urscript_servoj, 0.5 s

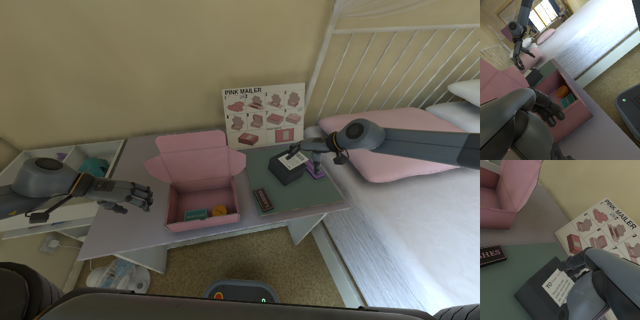R joints 87 86 -110 102 -50 26 136, 544 -215 898, 1 1 -100, 67 75 1, 96, tips 17 -13 122, 29 104 124, 6 107 125, -18 107 121. L joints 80 122 -122 116 -30 52 67, 338 352 879, 2 -10 -99, -21 97 -11, 57, tips 17 -10 124, 27 -83 125, 6 -84 125, -16 -83 121. Torso joints 611. Base. Head 3 48. Camera 129 4 1364, 67 4 -74, 5 -100 0
servoj([1.5248, 1.5047, -1.9221, 1.7856, -0.8721, 0.4624, 2.3791]) # right
rq_move(0) # right
set_thumb([0.017, -0.013, 0.122]) # right
set_index([0.029, 0.104, 0.124]) # right
set_middle([0.006, 0.107, 0.125]) # right
set_ring([-0.018, 0.107, 0.121]) # right
servoj([1.3926, 2.1294, -2.1367, 2.0229, -0.5199, 0.9063, 1.1641]) # left
rq_move(102) # left
set_thumb([0.017, -0.010, 0.124]) # left
set_index([0.027, -0.083, 0.125]) # left
set_middle([0.006, -0.084, 0.125]) # left
set_ring([-0.016, -0.083, 0.121]) # left
set_torso([0.611])
set_base([0.000, 0.000, 0.0000])
set_head([0.0524, 0.8387])

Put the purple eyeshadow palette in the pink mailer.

servoj([1.5119, 1.4613, -1.9721, 1.5586, -0.8590, 0.4065, 2.5629]) # right
set_index([0.029, 0.106, 0.124]) # right
servoj([1.3926, 2.1284, -2.1364, 2.0224, -0.5200, 0.9062, 1.1649]) # left
set_ring([-0.016, -0.084, 0.121]) # left
set_base([0.000, 0.000, -0.0003])
set_head([0.0554, 0.8383])
